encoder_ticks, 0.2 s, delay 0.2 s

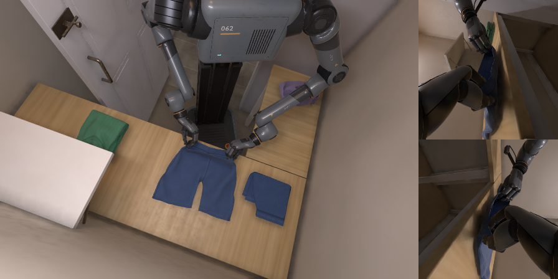R joints -50 22 -28 110 -1 2 -60, 285 -201 839, 67 -28 -69, 42 91 4, 2, tips 17 40 122, 24 58 124, 6 58 124, -13 57 121. L joints 11 44 -75 99 45 9 -65, 383 5 836, 64 -37 -68, 21 93 -30, 0, tips 16 -40 123, 24 -54 125, 6 -54 125, -13 -53 120. Torso joints 834. Base. Camera 634 -217 1887, -32 11 -94, 11 99 8
1481,2298,1732,3305,2036,2067,1367,2,17,40,122,24,58,124,6,58,124,-13,57,121,2177,2553,1191,3176,2561,2155,1309,0,16,-40,123,24,-54,125,6,-54,125,-13,-53,120,834,0,0,2048

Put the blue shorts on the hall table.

1477,2290,1737,3285,2034,2095,1357,21,17,28,124,25,65,124,6,64,124,-14,66,121,2188,2559,1170,3161,2558,2193,1316,11,17,-34,124,24,-60,125,6,-59,124,-15,-64,120,834,0,0,2048
